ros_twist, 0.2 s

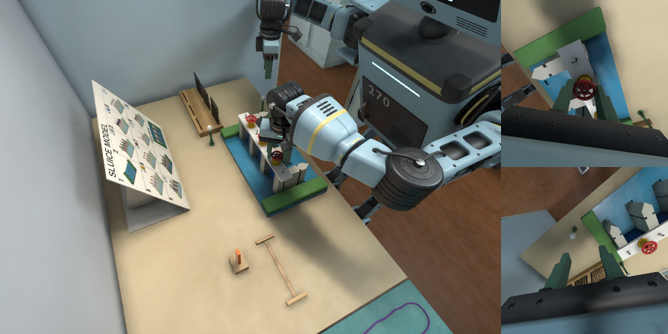R 362 -334 236, 1 0 -100, 41 91 0, 48. L 483 -38 153, 0 0 -100, 80 -60 0, 36. Base. Camera 789 382 757, -28 -54 -79, -90 44 1

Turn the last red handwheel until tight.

right_twist: {linear: {x: 0.000, y: 0.000, z: 0.000}, angular: {x: 0.00, y: 0.00, z: 0.00}}
right_gripper: {position: 0.048}
left_twist: {linear: {x: -0.001, y: 0.000, z: -0.001}, angular: {x: 0.00, y: 0.01, z: -2.01}}
left_gripper: {position: 0.033}
cmd_vel: {linear: {x: 0.000, y: 0.000}, angular: {z: 0.00}}
